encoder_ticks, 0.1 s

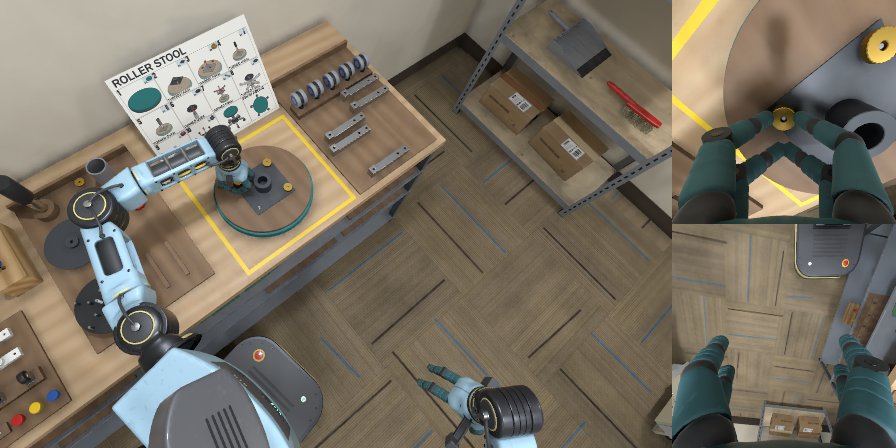R joints 115 71 -82 113 -68 115 138, 376 -303 1048, 0 0 -100, 0 100 0, 112, tips 19 -66 131, 19 66 131, -19 66 131, -19 -66 131. L joints 90 78 -92 93 -90 89 -34, 458 447 848, 0 0 -100, 66 -75 0, 19, tips 19 17 130, 19 -18 131, -19 -5 126, -19 5 127. Torso joints 589. Base. Camera 220 -29 1861, 32 17 -93, 66 -75 9
3359,2857,1114,3338,1272,3359,3616,112,19,-66,131,19,66,131,-19,66,131,-19,-66,131,3074,2933,1006,3104,1024,3057,1662,19,19,17,130,19,-18,131,-19,-5,126,-19,5,127,589,0,0,2048

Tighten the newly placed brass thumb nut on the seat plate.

3360,2857,1114,3339,1272,3359,3616,112,19,-66,131,19,66,131,-19,66,131,-19,-66,131,3070,2944,1011,3111,1020,3054,1516,4,19,-4,121,19,15,113,-19,13,115,-19,-13,115,589,0,0,2048
